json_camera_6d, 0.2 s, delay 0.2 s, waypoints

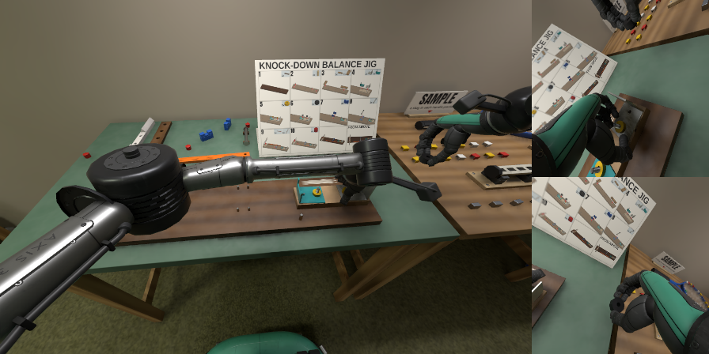R 402 -52 470, -2 70 72, 8 -71 70, 23, tips 15 28 124, 24 65 125, 6 65 125, -10 43 56, -22 42 51. L 212 40 508, -9 64 77, -47 65 -60, 20, tips 17 -22 107, 17 -72 108, 6 -43 74, -10 -41 64, -22 -39 59. Base. Head -5 38. Camera 434, 1 -70 -72
{"right": {"position": [0.402, -0.052, 0.470], "rotation": [-0.996, -0.072, 0.046, 0.084, -0.712, 0.697], "gripper": 0.023, "thumb": [0.015, 0.028, 0.124], "index": [0.024, 0.065, 0.125], "middle": [0.006, 0.065, 0.125], "ring": [-0.010, 0.043, 0.056], "little": [-0.022, 0.042, 0.051]}, "left": {"position": [0.212, 0.040, 0.508], "rotation": [0.879, 0.411, -0.242, -0.469, 0.652, -0.596], "gripper": 0.020, "thumb": [0.017, -0.022, 0.107], "index": [0.017, -0.072, 0.108], "middle": [0.006, -0.043, 0.074], "ring": [-0.010, -0.041, 0.064], "little": [-0.022, -0.039, 0.059]}, "base": [0.000, 0.000, 0.000], "head": [-0.088, 0.662]}

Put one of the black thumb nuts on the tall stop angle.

{"right": {"position": [0.402, -0.053, 0.470], "rotation": [-0.996, -0.072, 0.046, 0.084, -0.712, 0.698], "gripper": 0.008, "thumb": [0.016, 0.040, 0.121], "index": [0.022, 0.059, 0.123], "middle": [0.006, 0.060, 0.123], "ring": [-0.010, 0.043, 0.057], "little": [-0.021, 0.042, 0.052]}, "left": {"position": [0.213, 0.020, 0.486], "rotation": [0.879, 0.410, -0.244, -0.469, 0.649, -0.599], "gripper": 0.020, "thumb": [0.017, -0.022, 0.107], "index": [0.017, -0.072, 0.107], "middle": [0.007, -0.044, 0.076], "ring": [-0.010, -0.041, 0.065], "little": [-0.021, -0.039, 0.060]}, "base": [0.000, 0.000, 0.000], "head": [-0.088, 0.662]}
